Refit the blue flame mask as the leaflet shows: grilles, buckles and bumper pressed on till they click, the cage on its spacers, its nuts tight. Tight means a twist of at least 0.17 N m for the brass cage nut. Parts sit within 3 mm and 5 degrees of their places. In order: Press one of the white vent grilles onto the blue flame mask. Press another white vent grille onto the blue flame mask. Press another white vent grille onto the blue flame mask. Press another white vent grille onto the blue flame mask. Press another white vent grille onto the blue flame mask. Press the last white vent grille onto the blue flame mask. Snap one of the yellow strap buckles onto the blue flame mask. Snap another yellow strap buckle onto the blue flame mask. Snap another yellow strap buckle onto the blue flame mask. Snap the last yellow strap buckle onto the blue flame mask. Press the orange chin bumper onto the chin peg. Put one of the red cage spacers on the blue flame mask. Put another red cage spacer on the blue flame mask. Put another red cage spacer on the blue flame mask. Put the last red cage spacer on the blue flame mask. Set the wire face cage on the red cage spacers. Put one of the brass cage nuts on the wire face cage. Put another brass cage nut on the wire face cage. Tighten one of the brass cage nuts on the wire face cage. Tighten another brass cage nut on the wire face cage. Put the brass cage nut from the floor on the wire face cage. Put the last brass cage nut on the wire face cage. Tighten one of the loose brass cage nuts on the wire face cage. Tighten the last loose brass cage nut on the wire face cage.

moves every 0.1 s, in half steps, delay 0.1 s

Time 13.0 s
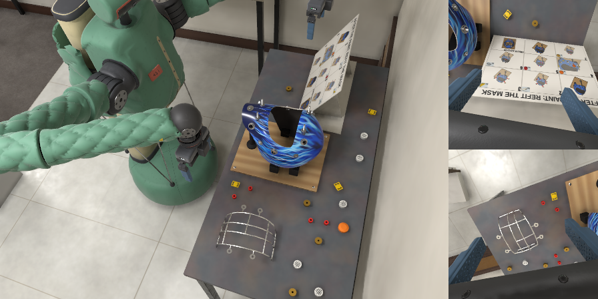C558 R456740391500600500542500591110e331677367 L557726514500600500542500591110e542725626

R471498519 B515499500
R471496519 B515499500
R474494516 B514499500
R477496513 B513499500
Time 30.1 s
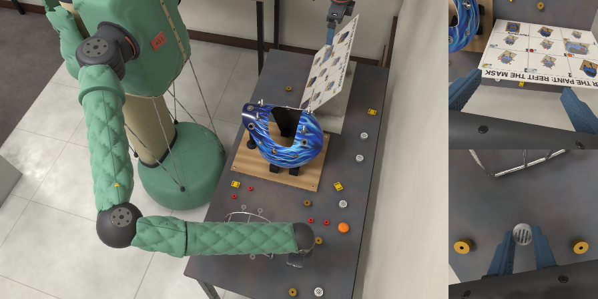C558 R528816342502600503532496595024e409715336 L571726506500600500542500591110e555699628

R462430585526530490500
R457436591529532491500
R458440593531532492500
R458442597532532494500e451496495
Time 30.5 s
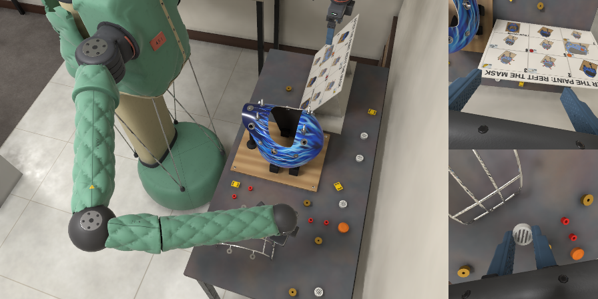C558 R521803357511598517548480585024e394712333 L571726506500600500542500591110e555700628

R458444599533530496500e454494496
R459442601535530495500e454498498
R458442599535530497500
R458440597534530500500
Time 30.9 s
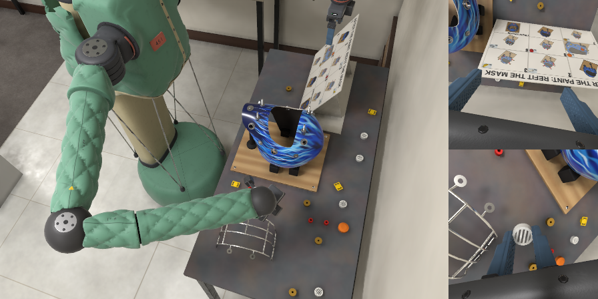C558 R511789380522590538566458562024e380710332 L571726506500600500542500591110e555700628

R456442598535528502500
R458444597537526501500
R459446595537526503500
R459446597538524505500e471498502
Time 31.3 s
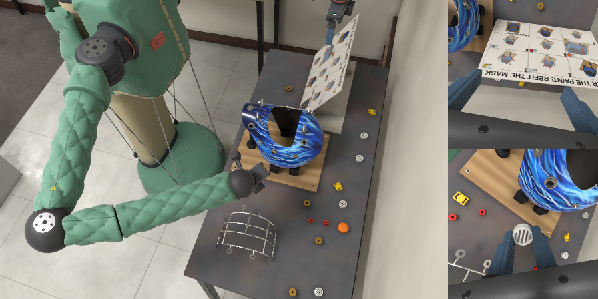C558 R502777400531578554577446534024e368710333 L571726506500600500542500591110e555700628

R459446601539524507500
R462450602539522507500
R469456604536520506500
R478470596527514505500
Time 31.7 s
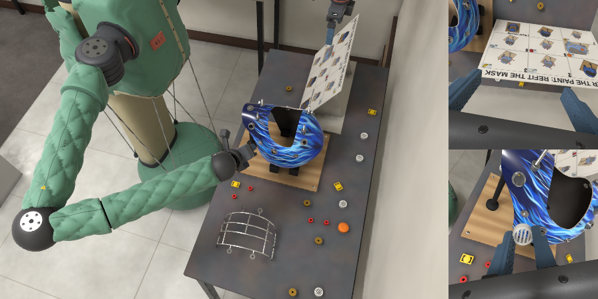C558 R495768419537565566582444509024e359709334 L571726506500600500542500591110e555700628

R492486580517508504500
R500502558
R506508538504500500500e541502495
R504504518502500499500e526498496
